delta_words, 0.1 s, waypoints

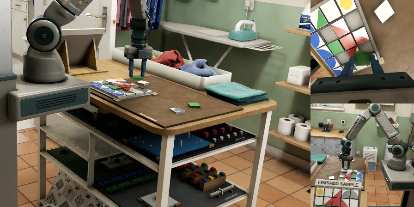R -42 437 1789, 0 100 0, 93 0 37, 41. Base. Camera 523, 3 30 95, 100 -8 0

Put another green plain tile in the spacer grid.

R left 78 down 9 away 16 ccw 15 close 4 B500500500
